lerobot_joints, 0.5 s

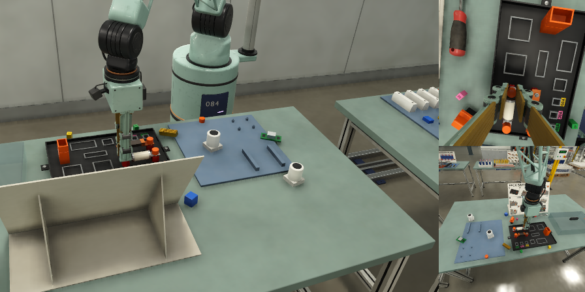R joints 40 37 102 0 41 50, 615 -497 858, 0 0 -100, -100 0 0, 19. Torso joints 5. Base. Camera 1671 -719 1617, -74 37 -56, 38 92 10
{"j1.pos": 40.3, "j2.pos": 37.1, "j3.pos": 102.2, "j4.pos": -0.3, "j5.pos": 40.9, "j6.pos": 50.0, "grip.pos": 11, "t1.pos": 5.0, "forward.pos": 0.0, "left.pos": 0.0, "turn_left.pos": 0.0}

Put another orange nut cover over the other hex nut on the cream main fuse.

{"j1.pos": 40.3, "j2.pos": 37.2, "j3.pos": 102.2, "j4.pos": -0.3, "j5.pos": 40.8, "j6.pos": 50.0, "grip.pos": 17, "t1.pos": 5.0, "forward.pos": 0.0, "left.pos": 0.0, "turn_left.pos": 0.0}
